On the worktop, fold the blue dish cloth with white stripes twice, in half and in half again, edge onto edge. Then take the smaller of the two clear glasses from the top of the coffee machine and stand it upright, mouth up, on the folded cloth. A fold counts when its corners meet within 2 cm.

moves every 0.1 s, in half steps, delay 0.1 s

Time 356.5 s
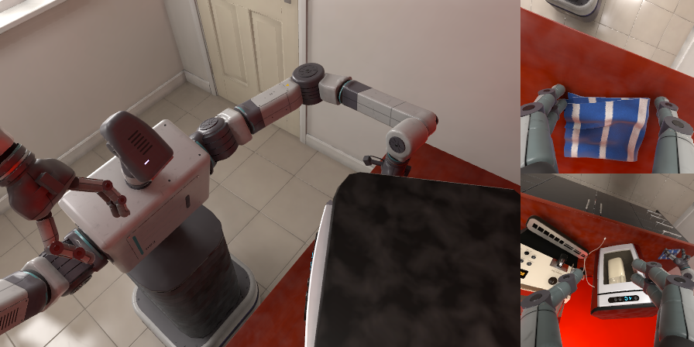C552 R424626324547587482536500593069t500456646i512543646m488543647e349640282 L569734412493600503540500592126t500577645i512433647m488433647e519689487

hold
hold
hold
hold
hold
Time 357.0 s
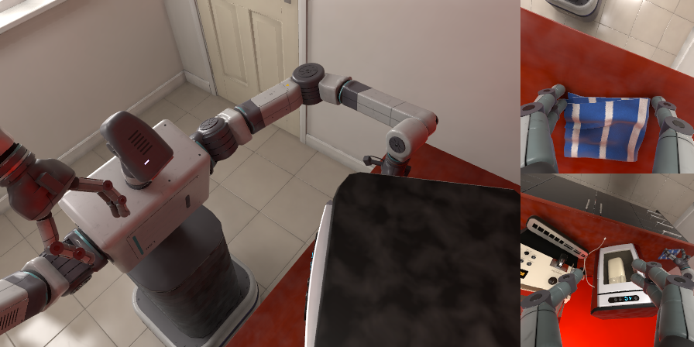C552 R424626324547587482536500593069t500456646i512543646m488543647e349640282 L569734412493600502540500592123t500573646i512433647m488433647e519689487

hold
hold
Lt500495500
hold
Lt500495500
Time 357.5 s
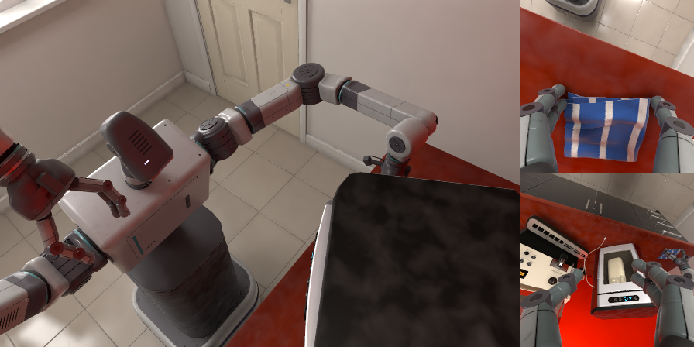C552 R424626324547587482536500593069t500456646i512543646m488543647e349640282 L569734412493600502540500592120t500570646i512433647m488433647e519689487

hold
hold
hold
hold
hold
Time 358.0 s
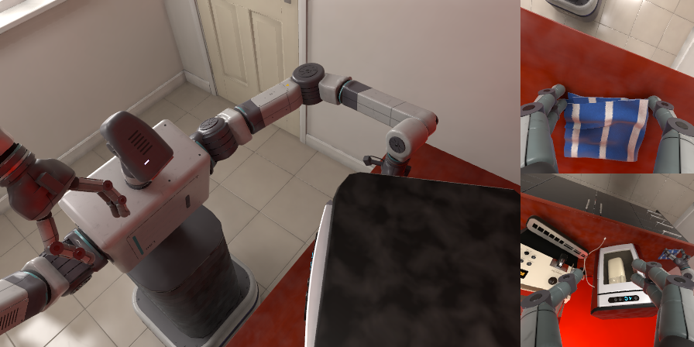C552 R424626324547587482536500593069t500456646i512543646m488543647e349640282 L569734412493600502540500592117t500567646i512433647m488433647e519689487

hold
L501490506t500496500i500505500m500505500
L503480510t500490500i500511500m500511500
L503464510t500490500i500511500m500512500
L501452506502504500500t500492500i500511500m500511500
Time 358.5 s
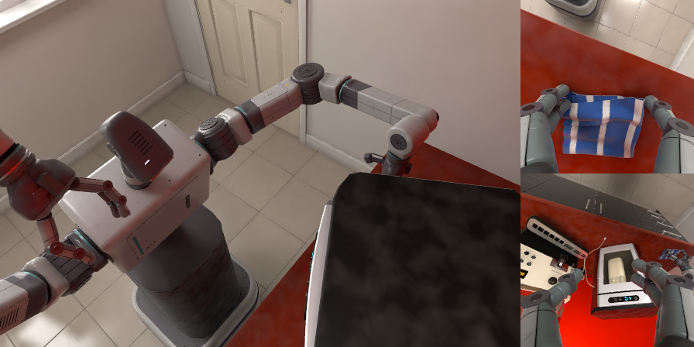C552 R424626324547587482536500593069t500456646i512543646m488543647e349640282 L570732413493600503540500592102t500560646i512441647m488441647e519689487

L496458498500520498500t500495500i500511500m500511500
L493470493498538498500t500495500i500511500m500512500
L493480491498560500500t500494500i500511500m500512500
L493488493498576500500t500493500i500511500m500512500
L493494493498582498500t500492500i500512500m500512500e502494498
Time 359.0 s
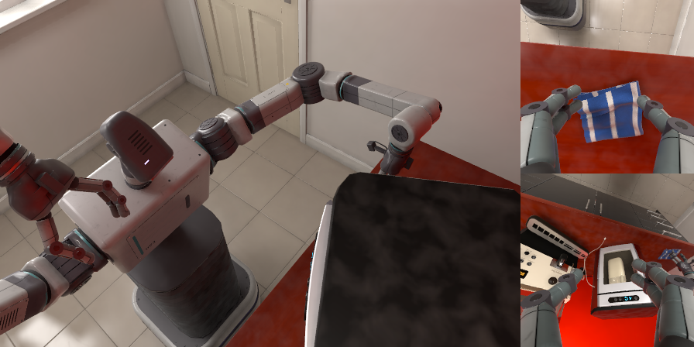C552 R424626324547587482536500593069t500456646i512543646m488543647e349640282 L570724412495600504568501573076t500551646i512457647m488458647e520687485

L491494493496582498500t500491500i500512500m500512500e502496498
L489492493496584498500t500491500i500512500m500512500e502498498
L489496493496584500500t500491500i500513500m500512500e504502498
L489496491496586498500t500488500i500512500m500507500e504498498
L489498491496584498500t500488500i500506500m500506500e504500498
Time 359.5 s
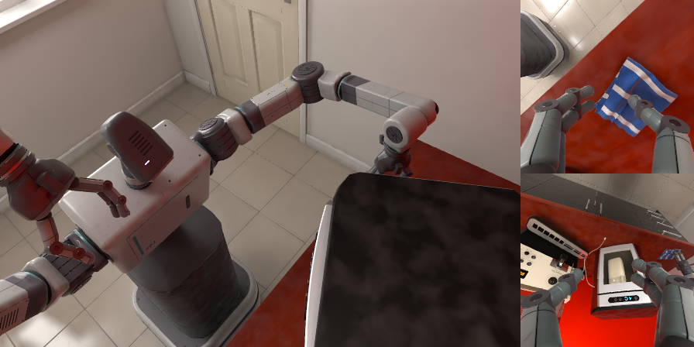C552 R424626324547587482536500593069t500456646i512543646m488543647e350640282 L568724410498600503600502506045t500537646i512475647m488476647e520687486

L489494491496580498500t500487500i500504500m500504500e504498498
L491494491498572498500t500495499i500505499m500504499e502498496
L493492493498554498500t500486495i500512496m500513496
L495494494498536500500t500495500i500500499m500501500
L496496496500520500500t500494499i500502499m500503499
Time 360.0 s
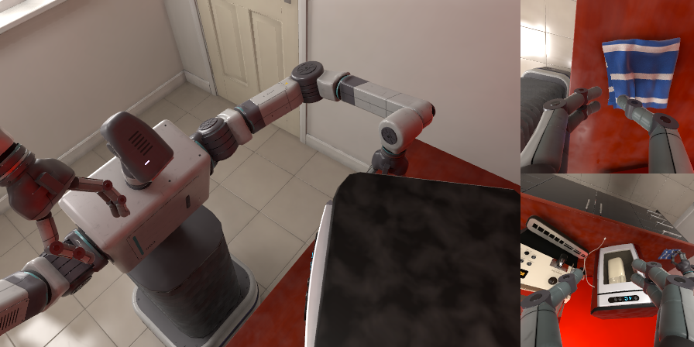C552 R424626324547586482536500593069t500456646i512543646m488543647e350640282 L567723408500600500584500446016t500520644i512487645m488486645e519687486

L498496498500506500500t500502502i500494502m500495502
hold
hold
L494498499500522500500
L491500495500546500500
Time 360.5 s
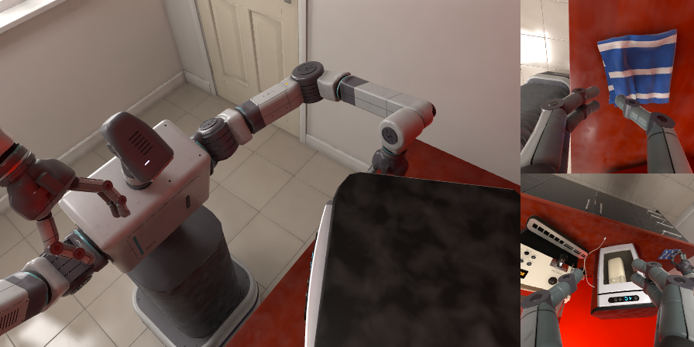C552 R424626324547587482536500593069t500456646i512543646m488543647e350640282 L567723408500600500580500440021t500520645i512481647m488482647e520687486

L491502491500568500500
L491500489500584500500
L491500487500590500500
L491502485500592500500e507492491
L491502485500594500500e505492489
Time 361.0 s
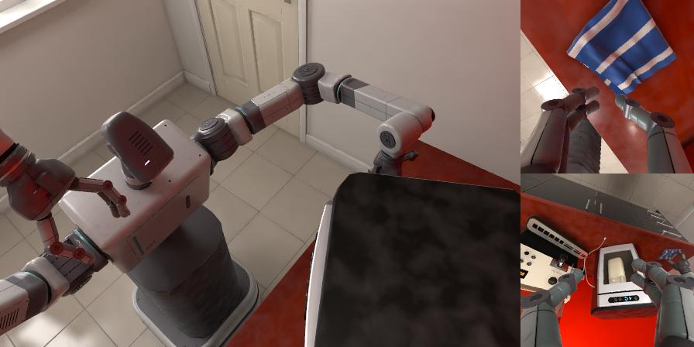C552 R424626324547587482536500593069t500456646i512543646m488543647e350640282 L565724405500600500524500403022t500520645i512481647m488482647e520688485

L493500487500592498500e507494489
L493502489500590500500e505498489
L493500489500586500500
L495498492500564500500
L495498494500544500500
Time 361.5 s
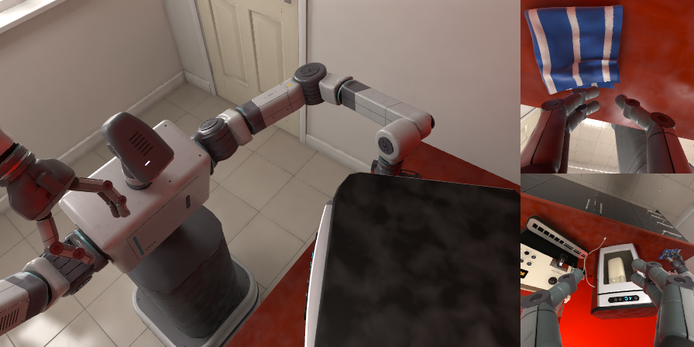C552 R424626324547587482536500593069t500456646i512543646m488543647e350640282 L564725402500600500446500416022t500520645i512481647m488482647e521687483

L496496496500522500500
hold
hold
hold
Li500514496m500515496
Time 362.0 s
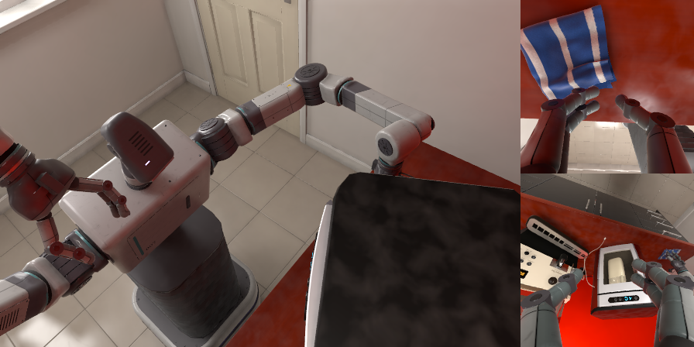C552 R424626324547587482536500593069t500456646i512543646m488543647e350640282 L564725401500600500435500424022t500520645i512481647m488482647e521687483

hold
Li500514496m500514495
Li500509497
Lm500504499
Li500503499
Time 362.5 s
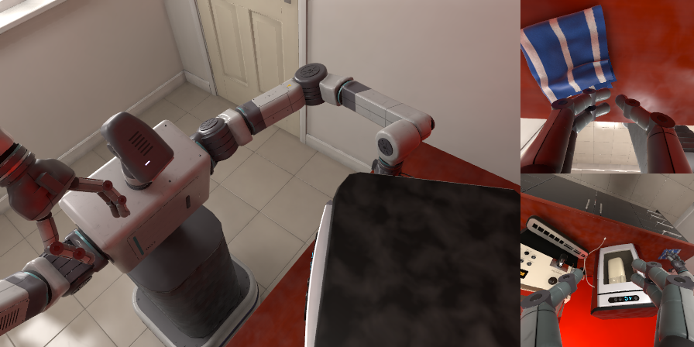C552 R424626324547587482536500593069t500456646i512543646m488543647e350640282 L564725401500600500435500424005t500520645i512497642m488498642e521687483

Li500501500m500501500
hold
hold
L502504500492490501500
L508510499482478504500
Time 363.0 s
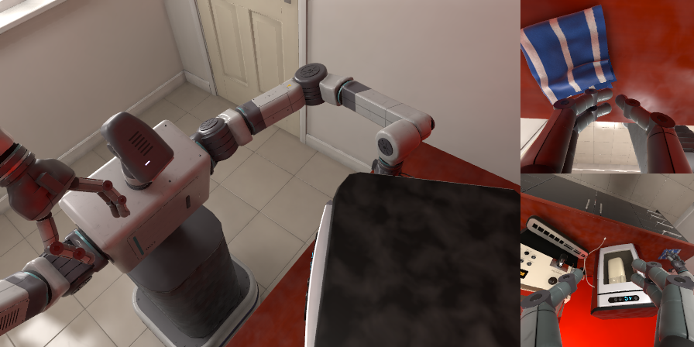C552 R424626324547587482536500593069t500456646i512543646m488543647e350640282 L564726401500600500436500423004t500520645i512499642m488499642e521687483

L512516497477470508500
L514518495475466508500
L510516497478470506500
L506514499486480503500
L502516500
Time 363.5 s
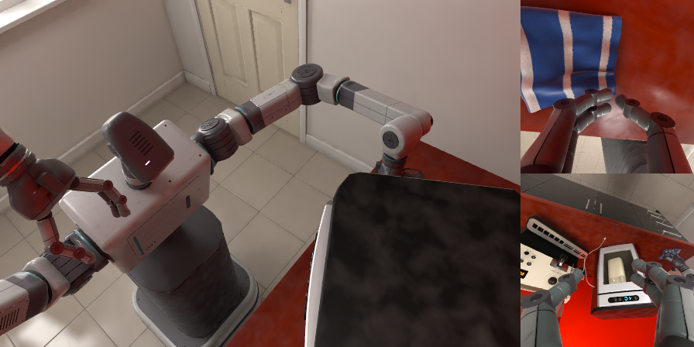C552 R424626324547587482536500593069t500456646i512543646m488543647e350640282 L567730400497598480458481411004t500520645i512499642m488499642e519691488

L500518500498498500500
L498510500
hold
hold
hold
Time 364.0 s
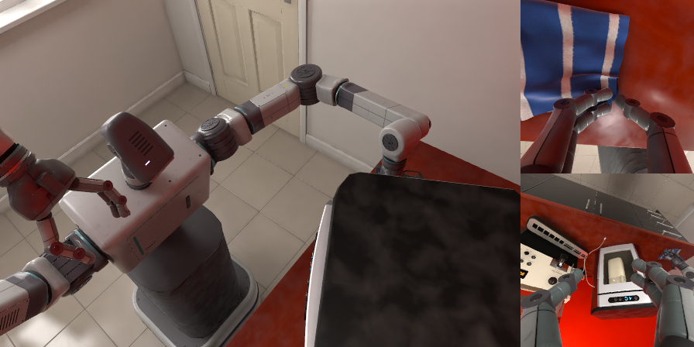C552 R424626324547587482536500593069t500456646i512543646m488543647e350640282 L568734400497598479460479411004t500520645i512499642m488499642e518692489

L498504500
L498510500
L498508500
hold
hold
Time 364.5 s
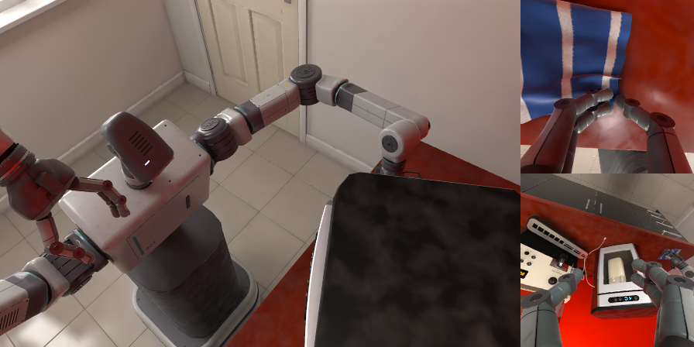C552 R424626324547586482536500593069t500456646i512543646m488543647e350640282 L568735400497598479460479411003t500520645i512500641m488500641e518692490

hold
L496500500t500492500
hold
hold
Lt500491499
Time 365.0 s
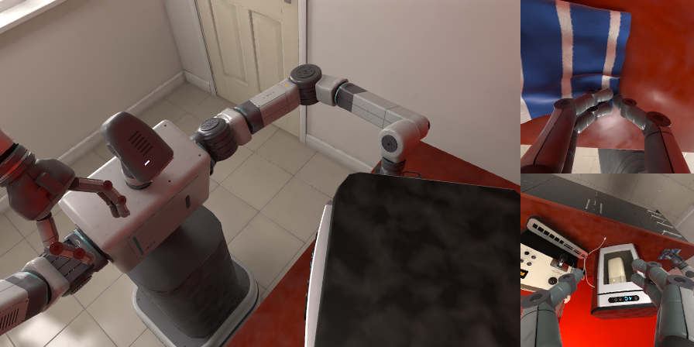C552 R424626323547587482536500593069t500456646i512543646m488543647e350640282 L568735400497598478460479411000t500516646i512500641m488500641e518692490

Lt500489498
Lt500488497
hold
Lt500495497
Lt500500498
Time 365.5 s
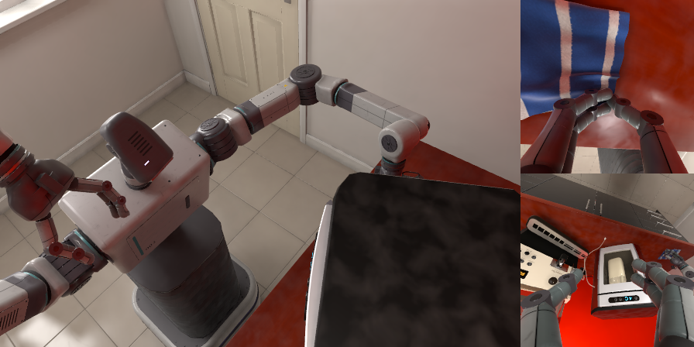C552 R424626323547586482536500593069t500456646i512543646m488543647e350640282 L567735399497598478460479411000t500508645i512499642m488499642e518692490

Lt500504498
Lt500508499
Lt500510501
Lt500507503
Lt500499502
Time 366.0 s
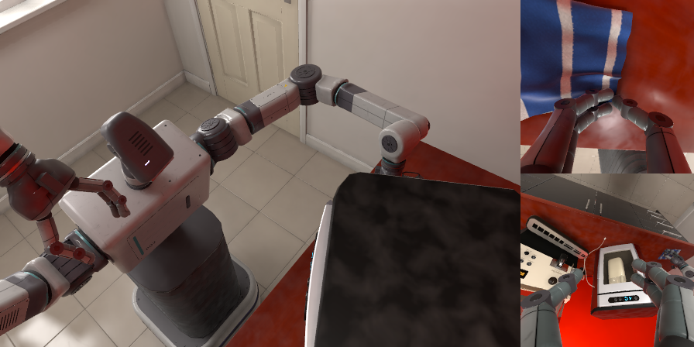C552 R424626324547587482536500593069t500456646i512543646m488543647e350640282 L568735400497598479460479411000t500517644i512500641m488500641e518692490

L498498500t500495501
L498496502t500490500
L498494502t500487498
L498494502t500486497
Lt500491497
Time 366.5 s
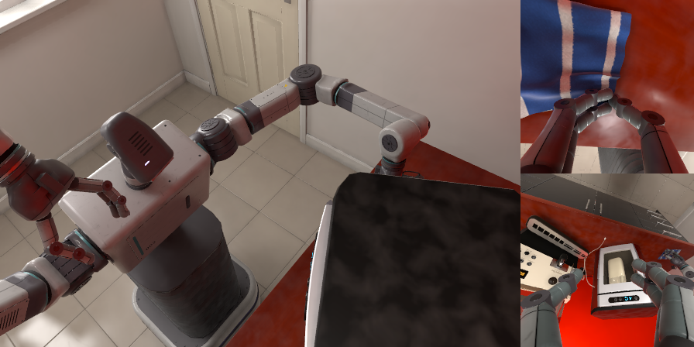C552 R424626323547587482536500593069t500456646i512543646m488543647e350640282 L568735400497598479460479411000t500508646i512499642m488499642e518692490

Lt500501499
Lt500505500
Lt500513500
Lt500513500
Lt500514500
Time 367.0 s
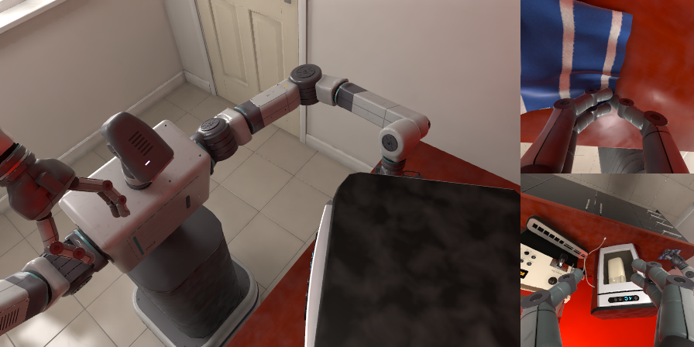C552 R424626324547587482536500593069t500456646i512543646m488543647e350640282 L568735400497598479460479411000t500515645i512499642m488499642e518692490

hold
hold
hold
hold
hold
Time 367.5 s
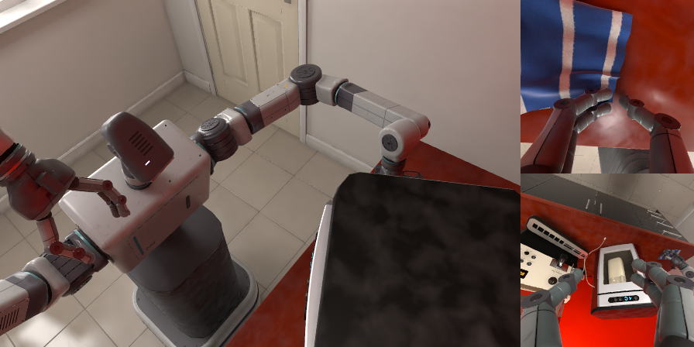C552 R424626324547587482536500593069t500456646i512543646m488543647e350640282 L568735400497598479460479411009t500526645i512499642m488499642e518692490

hold
hold
L496478500
L496458502
L491454507506510497500
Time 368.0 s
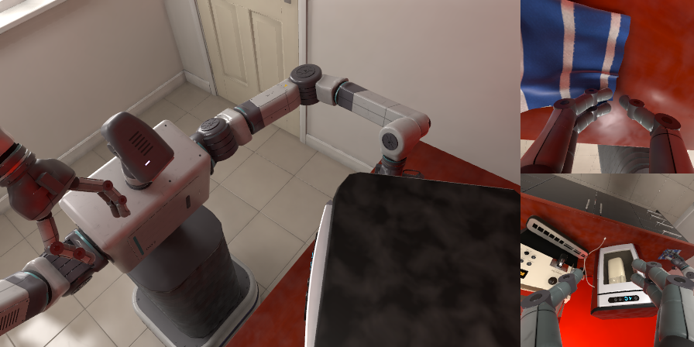C552 R424626324547587482536500593069t500456646i512543646m488543647e350640282 L568732400497598479460479411010t500526645i512499642m488499642e518692490

L481466510514520497500
L471472513522528494500
L465476515525534492500
L471480515521530492500e507482489
L479484510516522495500
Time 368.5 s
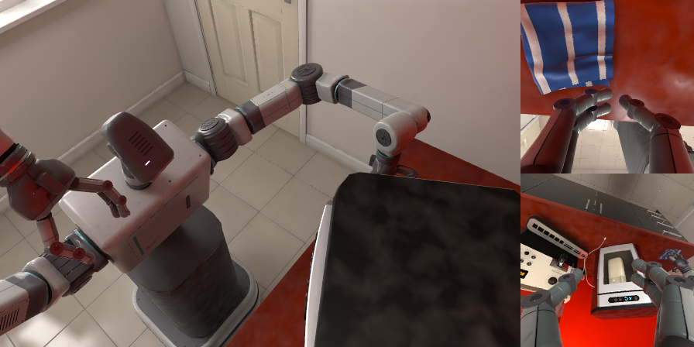C552 R424626323547587482536500593069t500456646i512543646m488543647e350640282 L562725404499600494440495420010t500526645i512499642m488499642e519690487

L486490505510512497500
L494496503504504500500
L498496500
hold
Lt500495500i500489505m500489505
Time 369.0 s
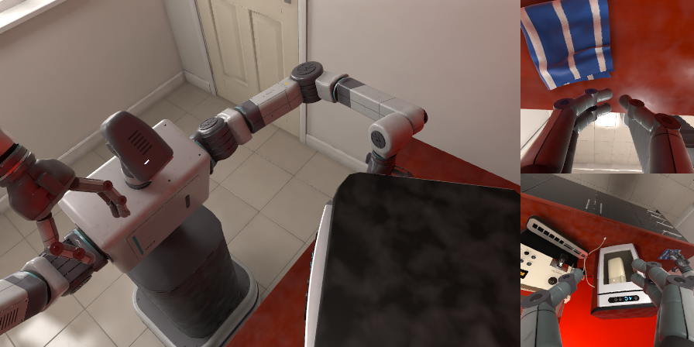C552 R424626323547587482536500593069t500456646i512543646m488543647e349640282 L560724405500600500435500424010t500526645i512499642m488499642e519688487

Li500486504m500486504
Li500487503m500487503
Li500489501m500489501
hold
hold
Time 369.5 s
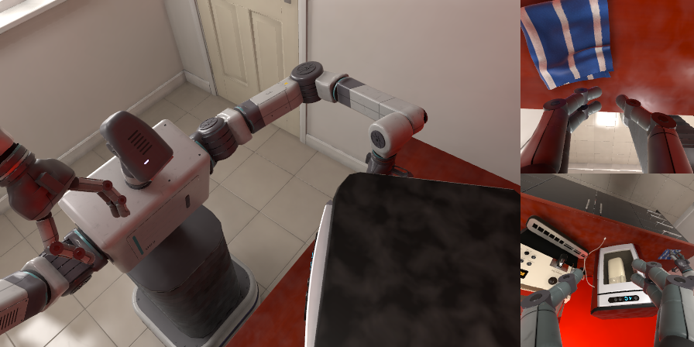C552 R424626324547587482536500593069t500456646i512543646m488543647e349640282 L560723405500600500435500424021t500521645i512483646m488483646e519688487

hold
hold
hold
hold
L506498495500514500500
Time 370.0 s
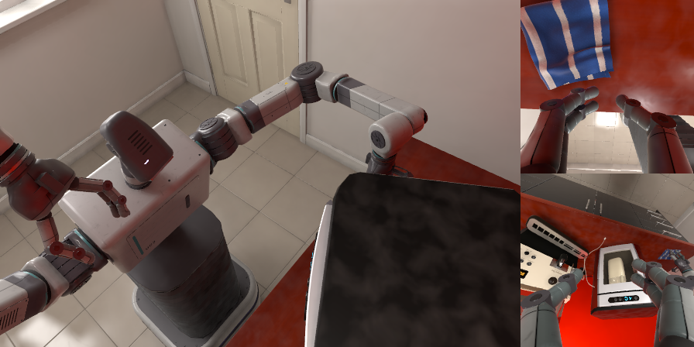C552 R424626324547587482536500593069t500456646i512543646m488543647e349640282 L560723405500600500435500424024t500521645i512480646m488480646e519688487

L513500489500528500500
L519502484500542500500
L524504482500552500500
L526502480500558500500
L528502477500560500500
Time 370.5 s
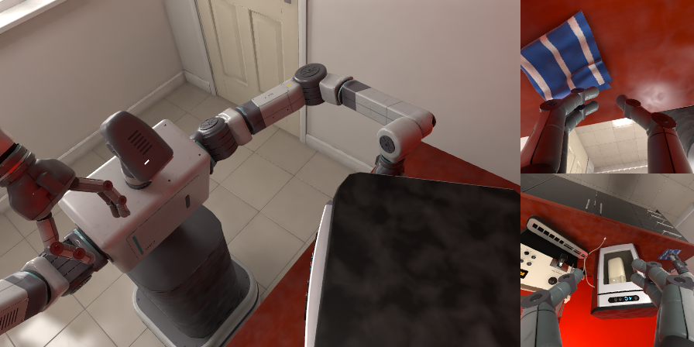C552 R424626324547587482536500593069t500456646i512543646m488543647e349640282 L565725402500600500413500450024t500521645i512480646m488480646e521687483

L528502477500560500500e517488466
L528502479500558500500e511488471
L530502481500560500500
L528504481498558500500
L526504482498556500500
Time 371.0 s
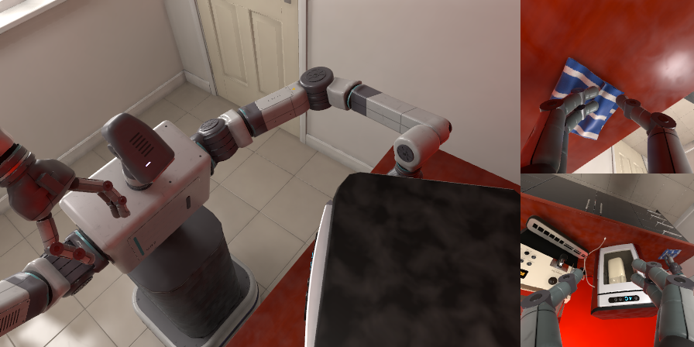C552 R424626323547587482536500593069t500456646i512543646m488543647e350640282 L574726396499600501400499502024t500521645i512480646m488480646e525685475

L524504482500552500500
L515510485500536498500
L507516491500520498500
L500518498500510498500
L492520501500504500500
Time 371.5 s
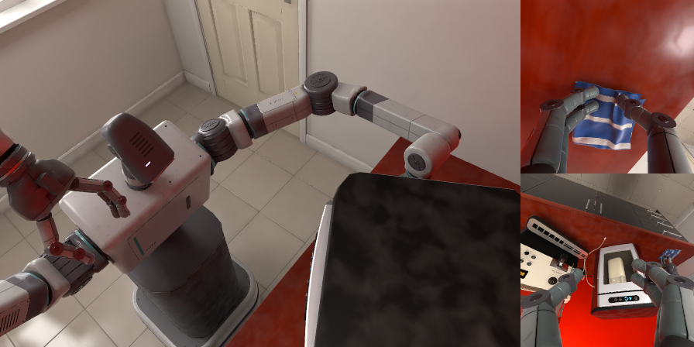C552 R424626323547587482536500593069t500456646i512543646m488543647e350640282 L579730392499600500407499536024t500521645i512480646m488480646e527685470

L488518505
L488516505
L492508503
hold
hold
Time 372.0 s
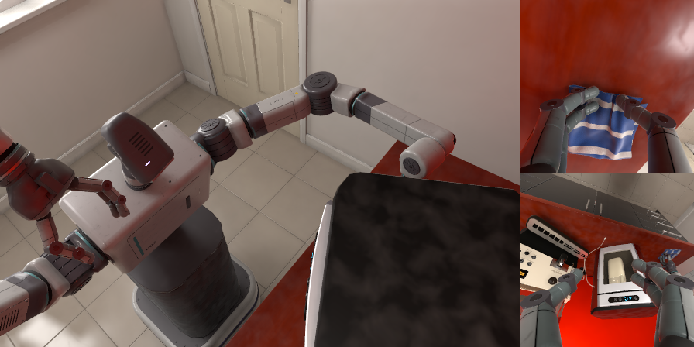C552 R424626324547586482536500593069t500456646i512543646m488543647e350640282 L577734393499600500407499536023t500521645i512480646m488480646e527687471

L498504502502500504500m500500501
L498506502503500508500
hold
L496506502
hold
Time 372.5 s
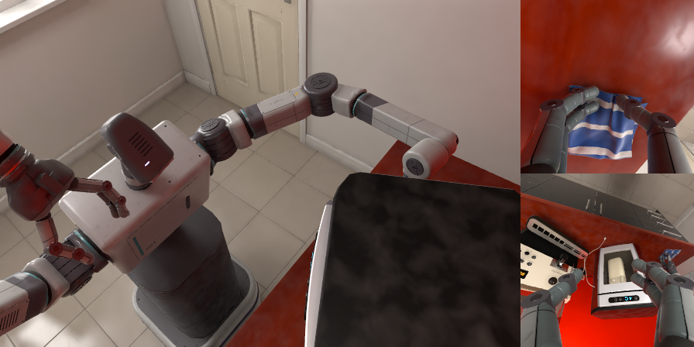C552 R424626323547586482536500593069t500456646i512543646m488543647e350640282 L577734393497600501407497536023t500521645i512480646m488481646e527687470

hold
Lt500510500
hold
hold
hold
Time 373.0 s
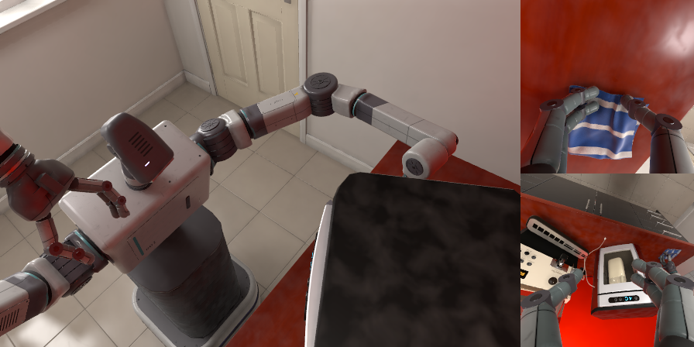C552 R424626323547587482536500593069t500456646i512543646m488543647e350640282 L577734393497600501407497536031t500529645i512480646m488481646e527687470

hold
hold
hold
hold
hold
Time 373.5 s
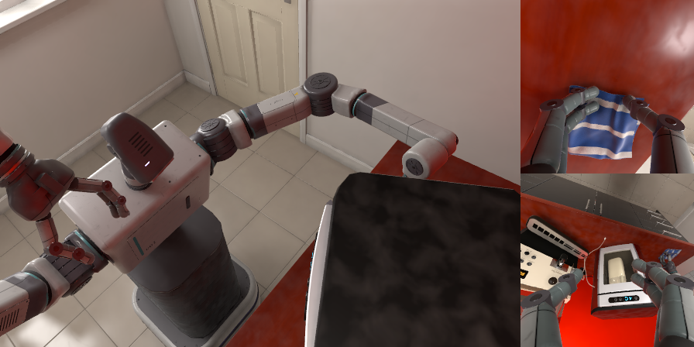C552 R424626323547586482536500593069t500456646i512543646m488543647e350640282 L577734393497600501407497536033t500531645i512480646m488481646e527687470

Lt500503500
hold
hold
hold
hold
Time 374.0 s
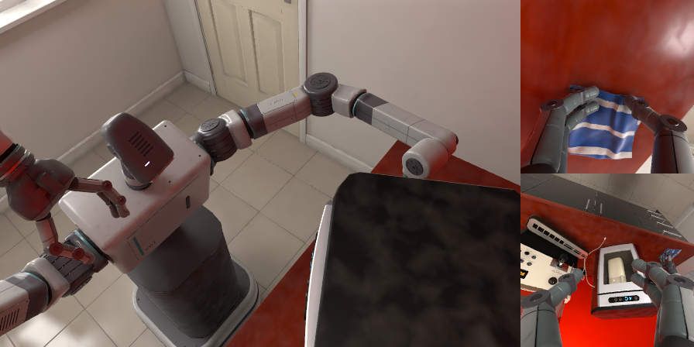C552 R424626323547586482536500593069t500456646i512543646m488543647e350640282 L577734393497600501407497536035t500533645i512480646m488481646e527687470

hold
hold
hold
hold
L494482503
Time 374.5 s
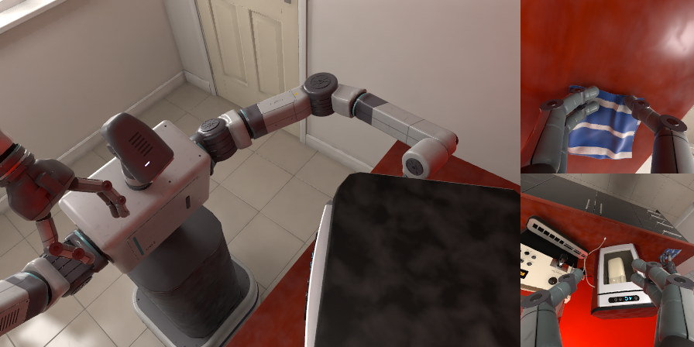C552 R424626323547586482536500593069t500456646i512543646m488543647e350640282 L577734393497600501407497536036t500533645i512480646m488481646e527687470

L492460505502496502500
L487454509500482502500
L482466518500466500500e495488511
L476474526500454498500e492492521
L475476530502446498500e487498529
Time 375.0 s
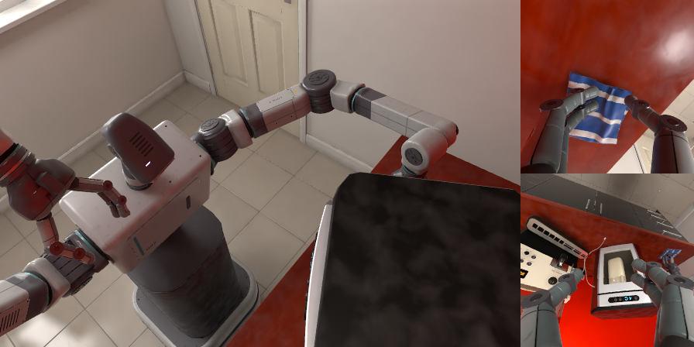C552 R424625324547586482536500593069t500456646i512543646m488543647e350640282 L575726396496600501402496520036t500533645i512480646m488480647e526685472

L473482533502444498500
L473482535500444498500
L473482535500444498500
L473482533502446498500
L471482533502444498500
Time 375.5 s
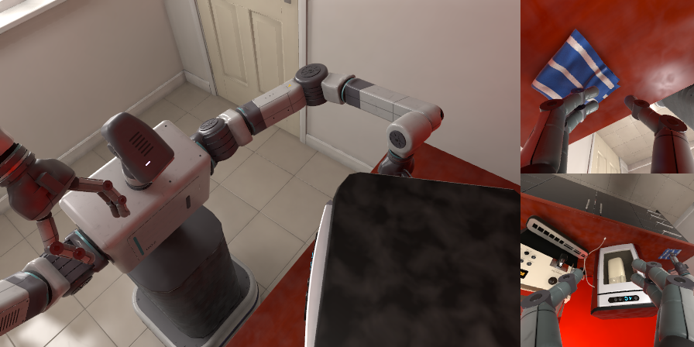C552 R424626324547587482536500593069t500456646i512543646m488543647e350640282 L568722404498600500405498470036t500533645i512480646m488480647e522686482

L469482533500444498500
L471482531500446498500
L474484526502452498500
L482488520502464500500
L487490511500476500500
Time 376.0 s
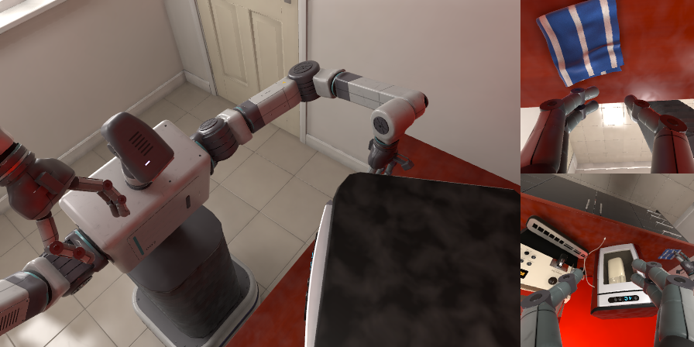C552 R424625324547586482536500593069t500456646i512543646m488543647e350640282 L562718412501600500429501430036t500533645i512480646m488480647e517689490

L493492507500488500500
L494496503500496500500
hold
hold
L498496498
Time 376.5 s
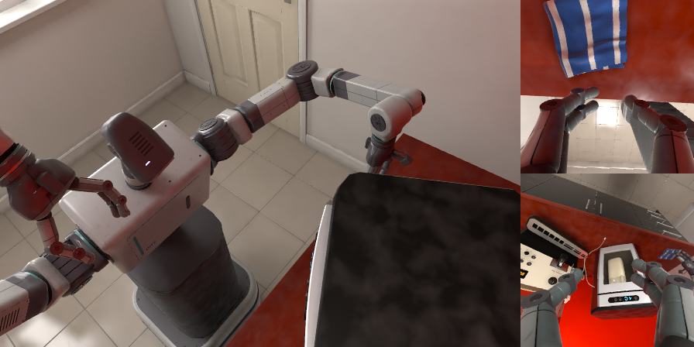C552 R424626324547587482536500593069t500456646i512543646m488543647e350640282 L561718414500600500435500424036t500533645i512480646m488480647e516689491

R494492501 L496492498
R492484503e500488502 L496482498e502484496
R492474505e498476502 L496472498e500474496
R492464505e496466502 L494462501500500498500e498462498
R492460503e498464500 L494460503e496460496
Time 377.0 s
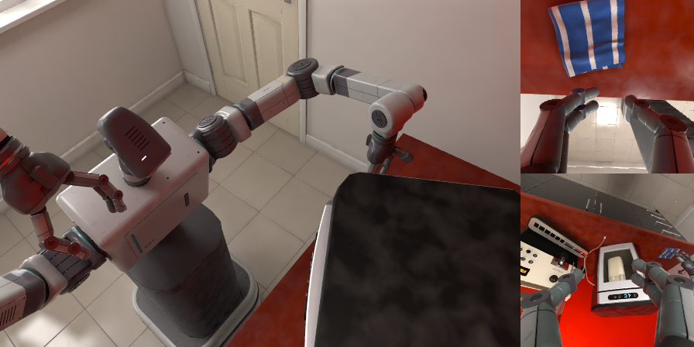C552 R423621324547586482536500593069t500456646i512543646m488543647e349637283 L561714413500600500435500424036t500533645i512480646m488480647e516687491

R494454501e500460502 L496450500e497454494
R496448500e506458503 L498446500500500500500e499454492
R498450498e506460503 L498448498e497456494
R498456498498500498500e502462502 L498456500e497458494
R496458498e498462502 L498456498e496456496
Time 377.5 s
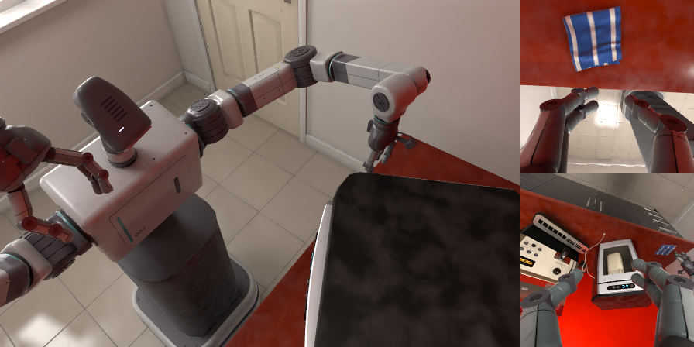C552 R423609325547586482536500593069t500456646i512543646m488543647e349626284 L560701414501600500435500424036t500533645i512480646m488480647e515675490

R496458500e498462502 L496456500e496456496
R496460498e496462502 L496458500e496456496
R496460498e498462502 L498458500e496456496
R498456498e498460504 L498454498e495456494
R498458500e498462504 L498458498e495458494
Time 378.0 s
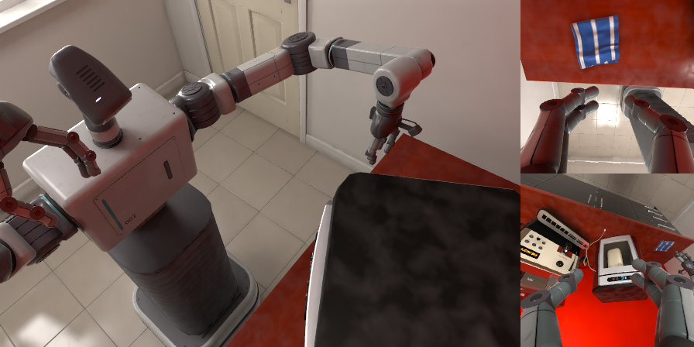C552 R423598325548586482535500594069t500456646i512543646m488543647e348616285 L560690414501600500435500424036t500533645i512480646m488480647e514663490

R498460500e498462504 L498458498e496458496
R496460498e498464502 L498458500e496460496
R496456498e500462504 L496456500e495460494
R496458498e500462504 L496456500e497460494
R498460498e500464504 L498458498e497460494
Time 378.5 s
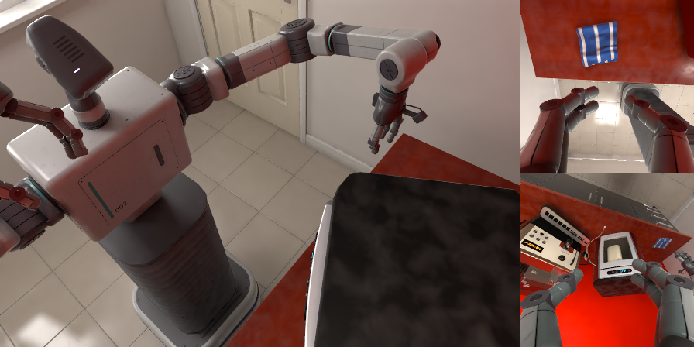C552 R423587325548586482535500593069t500456646i512543646m488543647e347605286 L560680414501600500435500424036t500533645i512480646m488480647e512652489

R498458498e500462504 L498458498e497460494
R498460498e498462502 L498460500e498462496
R496458500502500500500e498460502 L498456500e497460494
R496456498e498458504 L496454498e497456494
R498456498500500500500e500458504 L496456498e497458494
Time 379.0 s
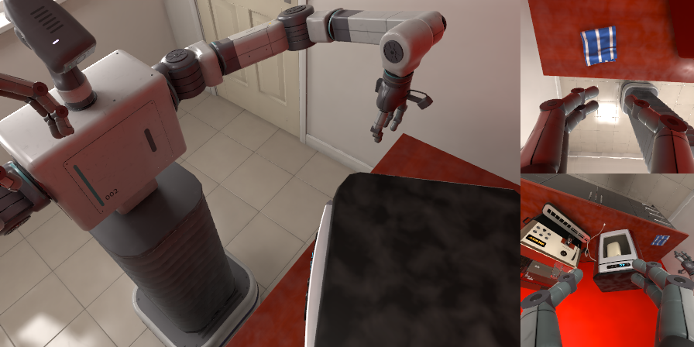C552 R423577325547586482535500593069t500456646i512543646m488543647e347595287 L561669414501600500435500424036t500533645i512480646m488480647e511642488

R498458498e500460502 L498456498e497460494
R498456498e500458502 L498454498e497458494
R498456498e500458502 L498454500e497456494
R498454498e502458504 L496454500e499458494
R496456498500500500500e502460504 L496456500500500500500e499462494
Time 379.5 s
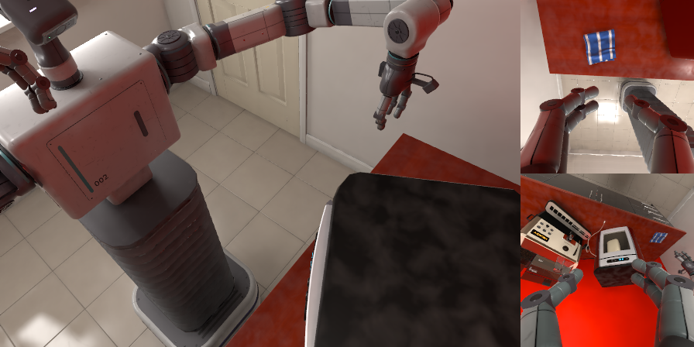C552 R424565324547586482535500594069t500456646i512543646m488543647e346584288 L561658413501600500435500424036t500533645i512480646m488480647e511631487

R496462498e500464502 L496460498e499464494
R498464498e500464500 L498462498e499466494
R498464498e498462498 L498464498e499466494
R496468498e496464496 L498468500e500464496
R496474498e496472496 L496474500e500472496
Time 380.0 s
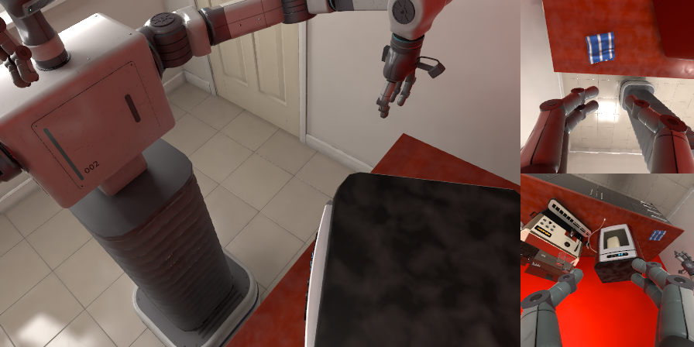C552 R424556324547586482535500594069t500456646i512543646m488543647e346574289 L561648413501600500435500424036t500533645i512480646m488480647e510621486

R496484498e500484498 L496482500
hold
hold
hold
hold
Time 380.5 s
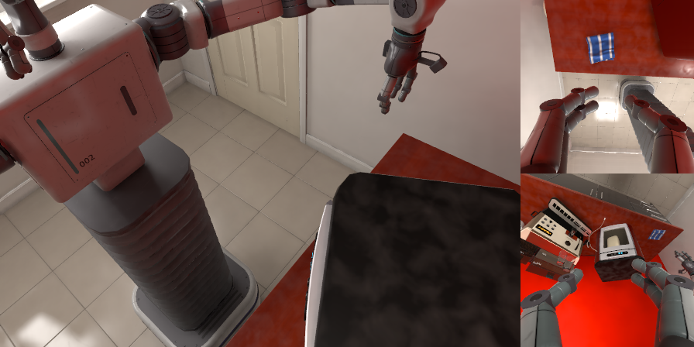C552 R424553323547586482535500593069t500456646i512543646m488543647e345570288 L561646413501600500435500424036t500533645i512480646m488480647e510617487

hold
R502510480502498502500i500499500e484502499 L484470497491500509500t500497500i500491500m500491500
R514526455t500504500i500497500m500497500e464508497 L471440495482500518500t500503500i500485500m500485500
R525542423500496502500t500502500i500498500m500498500e451514494 L457412494472500525500t500509500i500481500m500481500
R533554405500494504500t500504500i500497500m500497500e467524487 L447394495465500529500t500514500i500481500m500481500
